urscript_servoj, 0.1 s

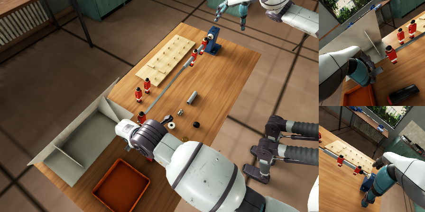R joints 112 32 -47 120 56 -116 63, 690 -75 1064, 0 0 -100, 100 0 0, 119, tips 21 -14 152, 30 130 154, 6 130 155. L joints -17 98 54 85 94 -55 2, 744 681 930, 0 -1 -100, -100 0 0, 14, tips 20 -38 153, 34 -74 154, 9 -73 155. Torso joints 289. Camera 502 851 1619, 30 -45 -84, -82 -57 1
servoj([1.9568, 0.5658, -0.8254, 2.0880, 0.9756, -2.0180, 1.1006]) # right
rq_move(0) # right
set_thumb([0.021, -0.014, 0.152]) # right
set_index([0.030, 0.130, 0.154]) # right
set_middle([0.006, 0.130, 0.155]) # right
servoj([-0.3013, 1.7095, 0.9511, 1.4845, 1.6462, -0.9529, 0.0309]) # left
rq_move(224) # left
set_thumb([0.020, -0.038, 0.153]) # left
set_index([0.034, -0.074, 0.154]) # left
set_middle([0.009, -0.073, 0.155]) # left
set_torso([0.289])

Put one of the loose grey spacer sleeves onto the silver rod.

servoj([1.9572, 0.5664, -0.8235, 2.0891, 0.9779, -2.0189, 1.1013]) # right
servoj([-0.3484, 1.7716, 0.9735, 1.3993, 1.6885, -0.9290, -0.0043]) # left
rq_move(255) # left
set_thumb([0.022, -0.062, 0.145]) # left
set_index([0.032, -0.063, 0.150]) # left
set_middle([0.008, -0.061, 0.150]) # left
